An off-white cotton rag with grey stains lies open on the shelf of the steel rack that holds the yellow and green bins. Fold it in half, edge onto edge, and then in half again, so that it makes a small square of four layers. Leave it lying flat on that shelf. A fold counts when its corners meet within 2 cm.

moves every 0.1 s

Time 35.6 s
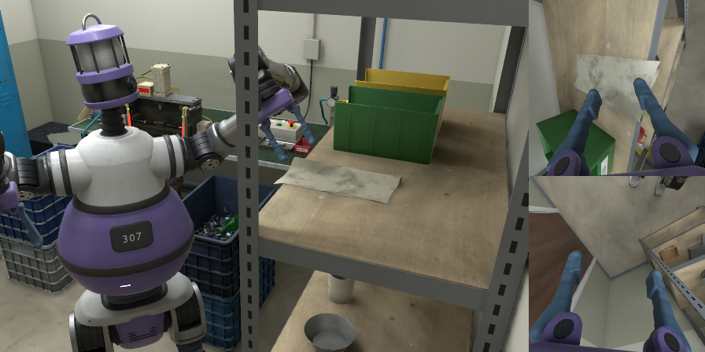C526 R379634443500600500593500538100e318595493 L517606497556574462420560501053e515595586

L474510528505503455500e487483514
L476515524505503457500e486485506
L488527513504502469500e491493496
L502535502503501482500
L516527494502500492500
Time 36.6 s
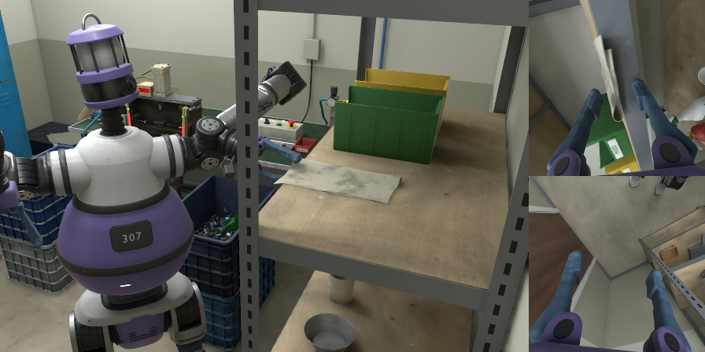C526 R379634443500600500593500538100e318595493 L517620503589524462478597509048e514594588

L501499499500500500460
L501495499499500499466
hold
hold
hold
hold
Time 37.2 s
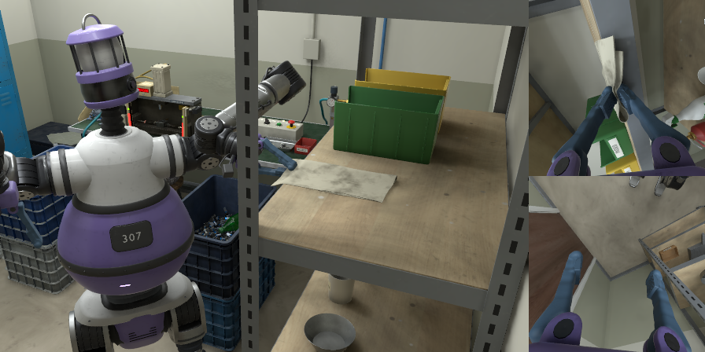C526 R379634443500600500593500538100e318595493 L517620503589524462478597509002e514593588

hold
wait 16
L502493499502500505500
L504486499504500511500
L511480496505500514500
L518480493507501515500
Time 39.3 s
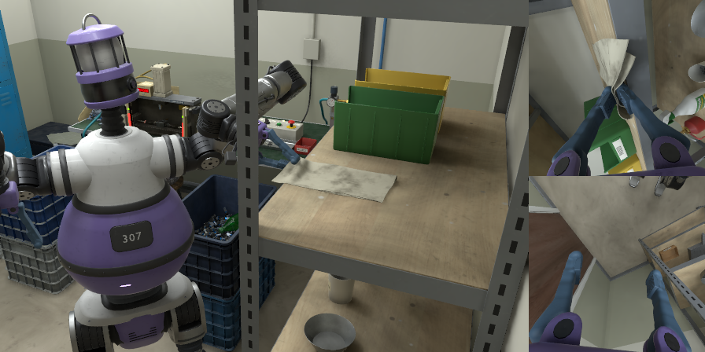C526 R379634443500600500593500538100e318595493 L519615502585539464464592515002e515593590

L525481489507501517500
L532483486508501518500
L538487483508502519500
L543492481507501518500
L545497481506501515500
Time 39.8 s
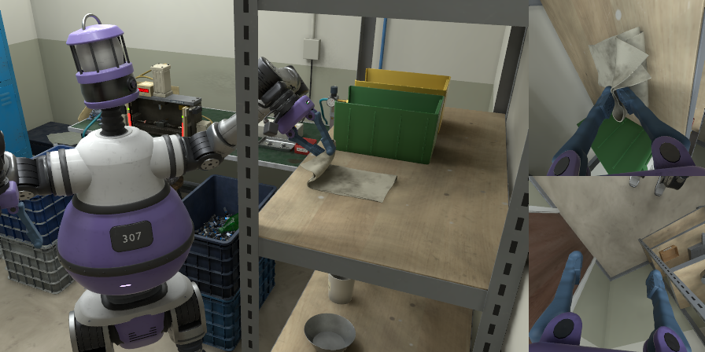C526 R379634443500600500593500538100e318595493 L538607494565571471435571528002e515596584

L543502481505501512500
L538507483504501508500
L532510486502501505500
L525511490501501502500
L519512492
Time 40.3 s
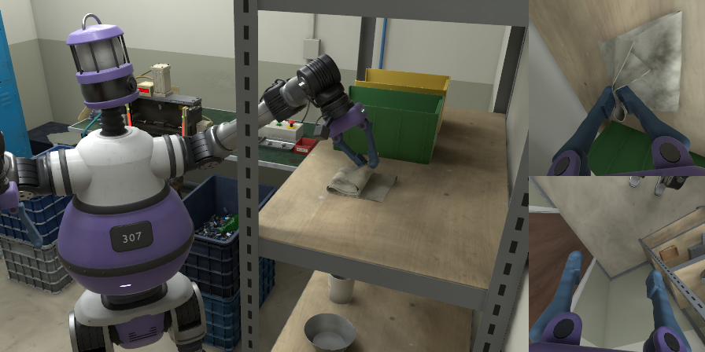C526 R379634443500600500593500538100e318595493 L558611486552582475426558534002e514601570

L514512494
L510510496500500499500
L506505498499500499500
L502502499
hold
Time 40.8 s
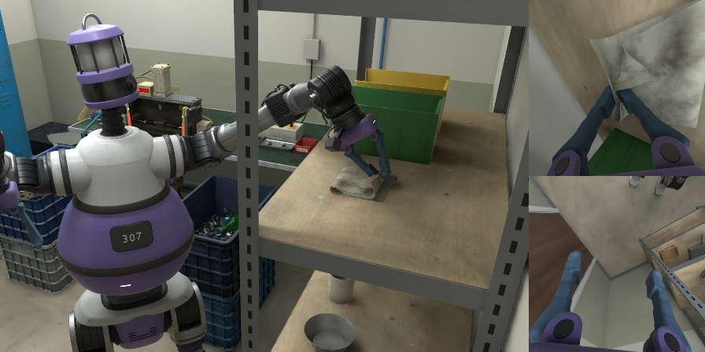C526 R379634443500600500593500538100e318595493 L563615484553581475427559534002e515603569

hold
hold
hold
hold
L501499500500500500516
L504498499500500500522
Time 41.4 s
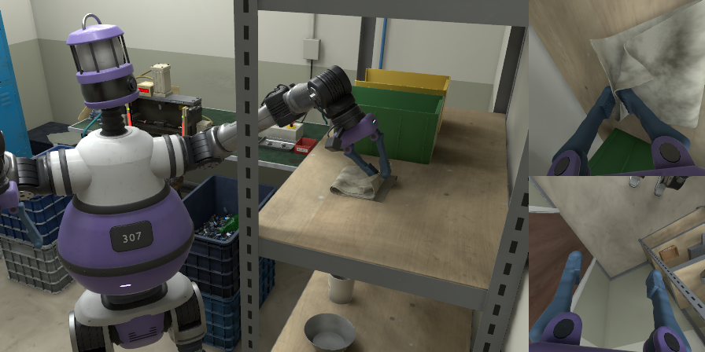C526 R379634443500600500593500538100e318595493 L563615484553581475427559534009e515603568

L508492496500500498500
L509484496499499496510
L497472501498498496500
L481464508498498496503
L466472515498499496500e496480524
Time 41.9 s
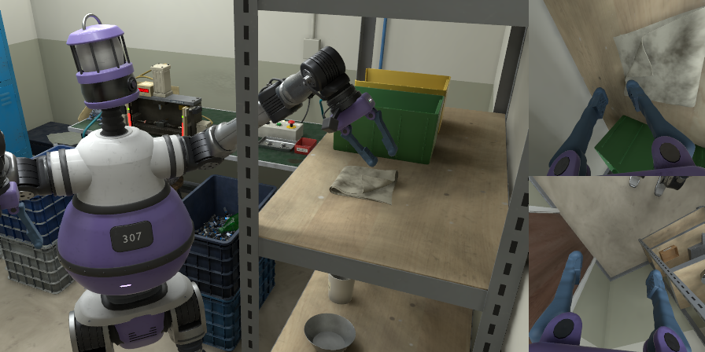C526 R379634443500600500593500538100e318595493 L559602485559576474430565531032e510599566

L457485519498499496504
L454492521499499497500
L454493520499499498503
L453493520499499498500
L454493519499499498500
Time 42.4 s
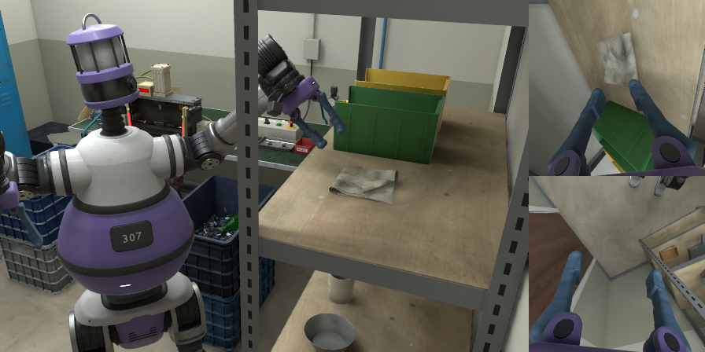C526 R379634443500600500593500538100e318595493 L534597496564571472434570528039e510591582

L464494515
L477497510500500500500
L490499505
L498500501
hold
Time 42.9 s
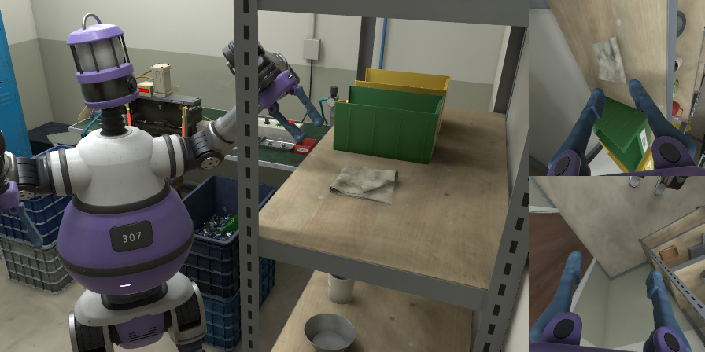C526 R379634443500600500593500538100e318595493 L525595500565571472435571527039e509589585

hold
L507503498495493502497
L515506496489484505492
L523510493483477508500
L528511492479472510488
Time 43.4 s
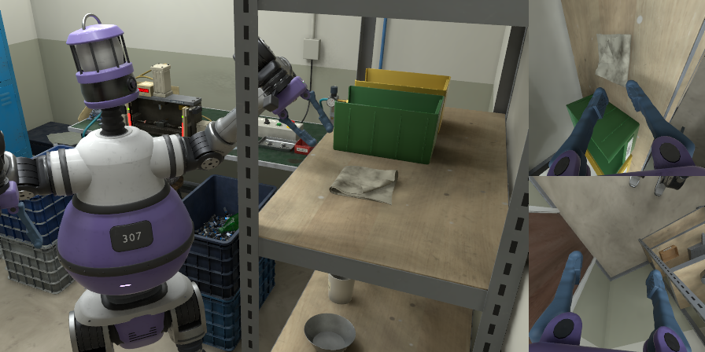C526 R379634443500600500593500538100e318595493 L533598497565572476425566494027e510591583

L530512492477470511500
L530512492477470511495e503506491
L530512492477470511500
L529511492477469510494
L530511492477469510500
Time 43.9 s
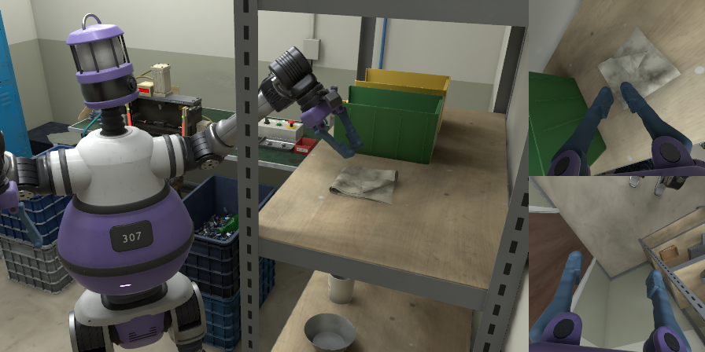C526 R379634443500600500593500538100e318595493 L550605493562576481439533428014e512595577

L529512491477470510495
L529512491477470511500
L528511492478471510500
L521508494483477507500
L514507496489485505500
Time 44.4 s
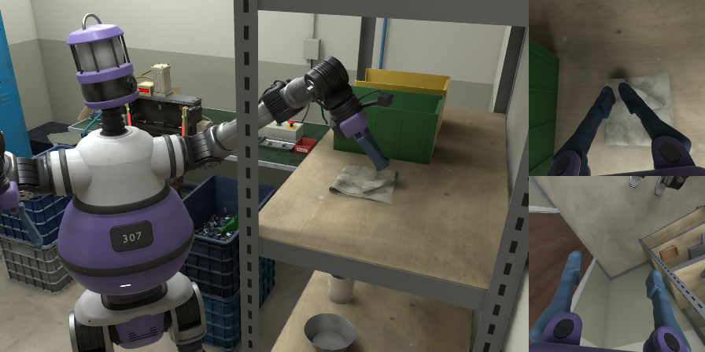C526 R379634443500600500593500538100e318595493 L564611489557580482481492402008e513600569

L506510498495493502500
L501515499499499500503
L500514500500500500503
L501510501500500500503
L500505500
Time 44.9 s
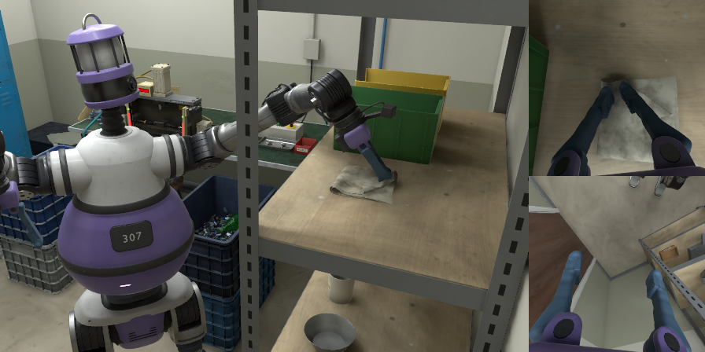C526 R379634443500600500593500538100e318595493 L565617488557580482485489402011e516603570

L499502499500500500513
L499501496503500500500
L498500492506500499532
L497500489505500498500
L497500489503500498535
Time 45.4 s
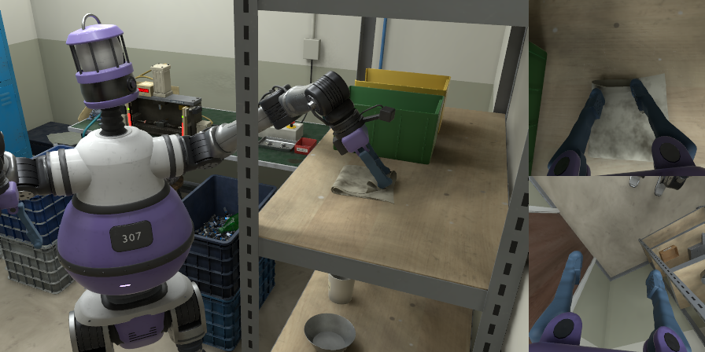C526 R379634443500600500593500538100e318595493 L563616485558580487485495401047e512603564

L498501490501500498500
L499500490501500497523
L499500489
L499501489500500497522
L499501489500500496500
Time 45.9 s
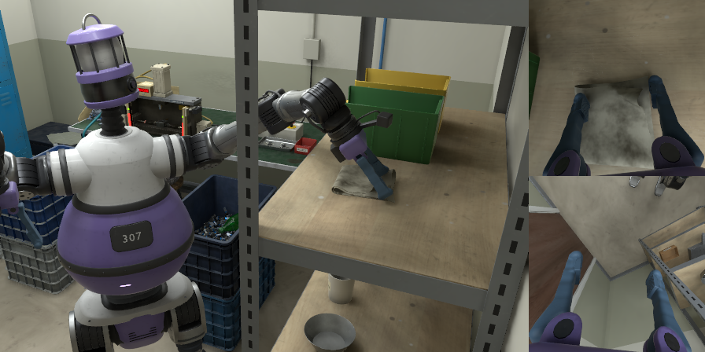C526 R379634443500600500593500538100e318595493 L563617479562577489485498401098e508604557

L500500491500500496500
L499500494
L498498498500500499491
L492484501
L484471503499500500473
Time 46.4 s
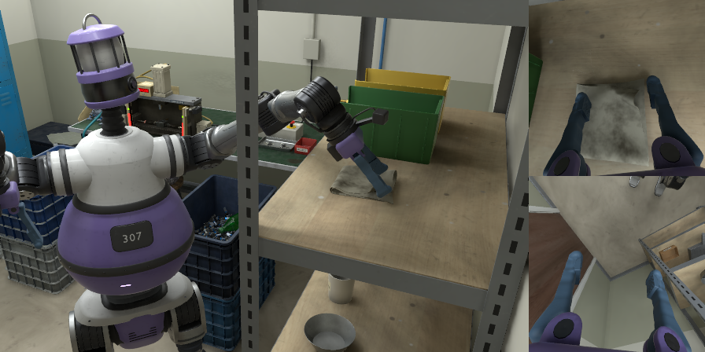C526 R379634443500600500593500538100e318595493 L560612477565575489485498401084e505603554

L473470508
L468476513500500500500
L480487510
L495497504
L501501500
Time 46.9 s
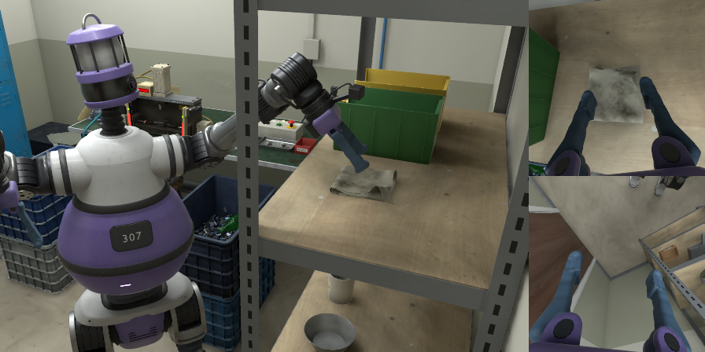C526 R379634443500600500593500538100e318595493 L550604481565575488485498401070e503597559

hold
L503501500500502501505
L520509501502512503500
L536519501504520506500
L532523501503515505500
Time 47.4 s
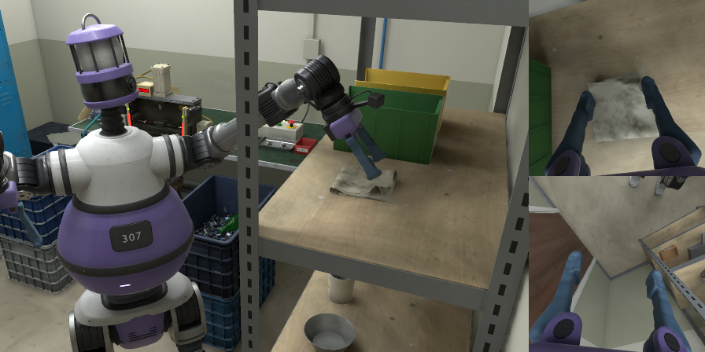C526 R379634443500600500593500538100e318595493 L560609482557580480467500406075e508600561

L516521499
L506515498
L504512498
L505509499
L504506499e500499501
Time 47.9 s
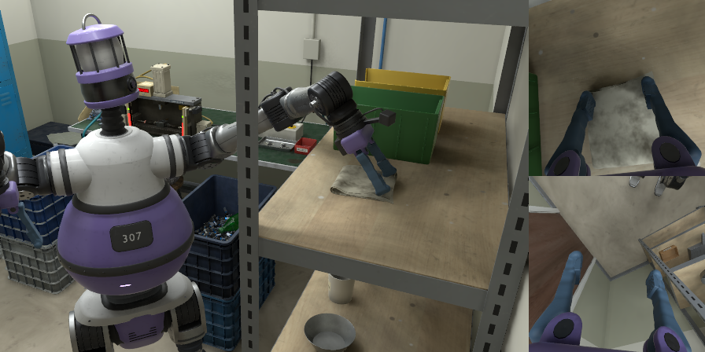C526 R379634443500600500593500538100e318595493 L564617481556580479465500407075e513604563

Le499498501
L499499499
L498491499500500499500
L495482500499500499490
L481479504499500500490
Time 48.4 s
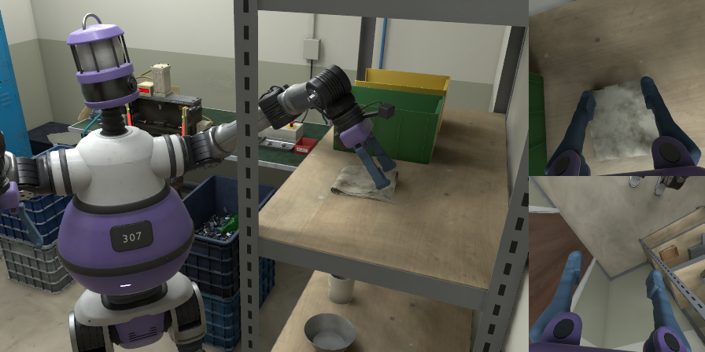C526 R379634443500600500593500538100e318595493 L562612481557579478465499406066e511602563

L467484506500500501477
L463494507
L466505507
L478512504
L490514502
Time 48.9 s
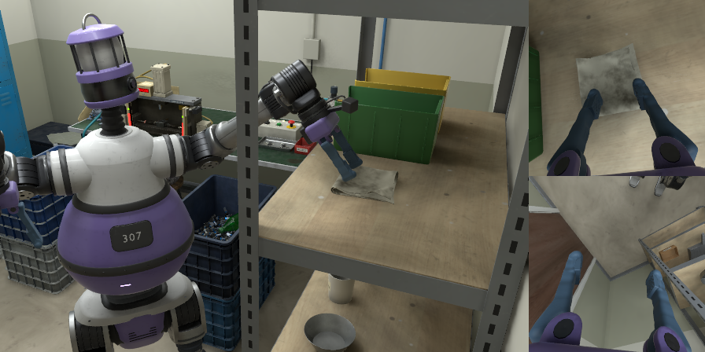C526 R379634443500600500593500538100e318595493 L546612484557579478464499407050e512598570

L497512501
L499508500
L498505501
L495502502
L494500502
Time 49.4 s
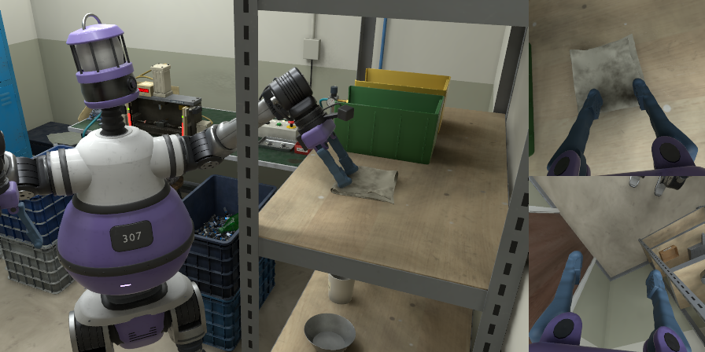C526 R379634443500600500593500538100e318595493 L544615485556580478465499407050e513599572

L493500502
L494500503
L494500503
L496499502
L498498501501500500500
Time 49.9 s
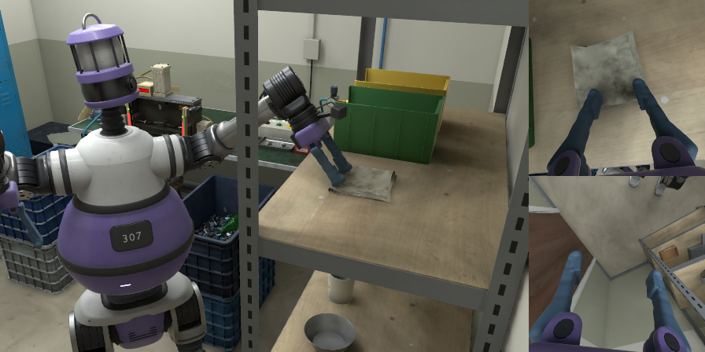C526 R379634443500600500593500538100e318595493 L541615486556580478464499407050e514598573

L499492500
L497483501500500500510
L488474507e488487502
L482470513
L487479510
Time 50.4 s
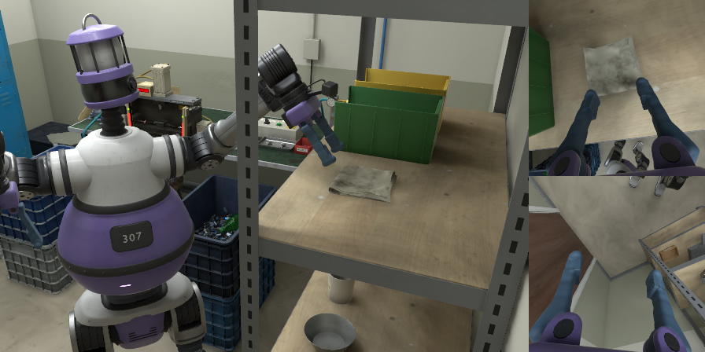C526 R379634443500600500593500538100e318595493 L536603489556580478464500407060e509594574

L496493503
hold
hold
hold
hold
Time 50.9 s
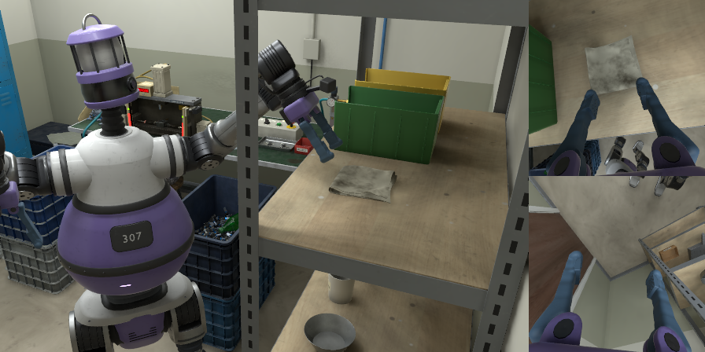C526 R379634443500600500593500538100e318595493 L536602490556580478464500407060e508593574

hold
L481494508500500500505
L462488516500500500510
L454484520
L457485518
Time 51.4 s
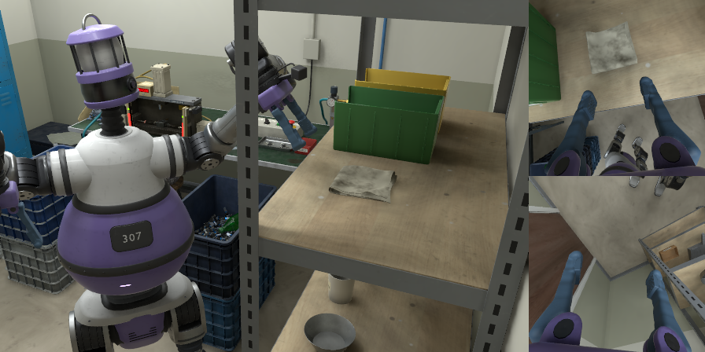C526 R379634443500600500593500538100e318595493 L520597496557579478464499407070e506589578

L475492510
L493499503
hold
hold
hold
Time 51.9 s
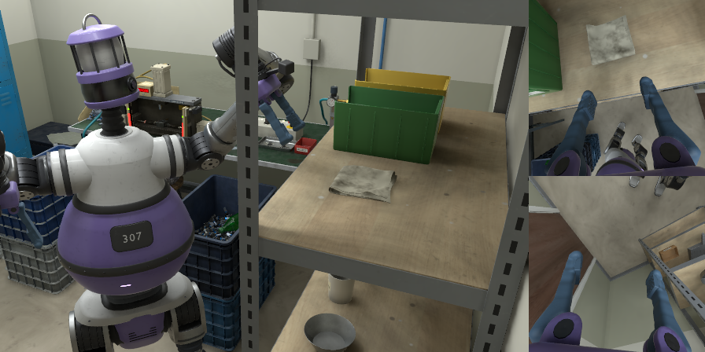C526 R379634443500600500593500538100e318595493 L516596498556580478464500407070e505588579

hold
hold
hold
hold
hold
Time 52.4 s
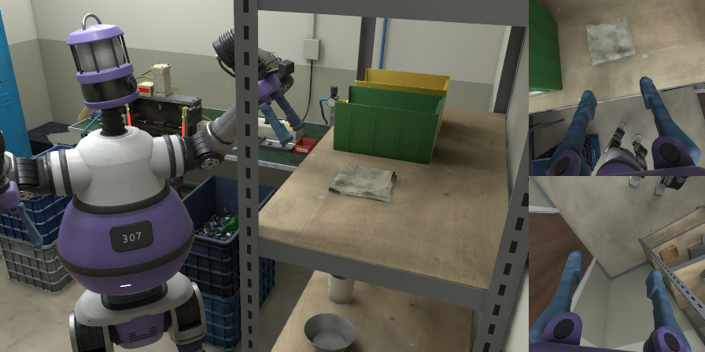C526 R379634443500600500593500538100e318595493 L516596498556580478464500407070e505588579

hold
hold
hold
hold
hold
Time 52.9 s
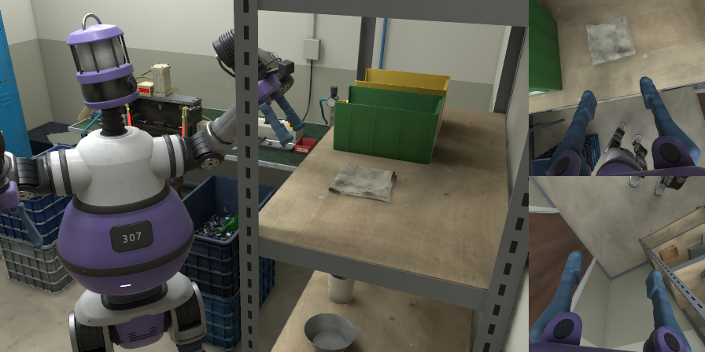C526 R379634443500600500593500538100e318595493 L516596498556580478464500407070e505588579

done
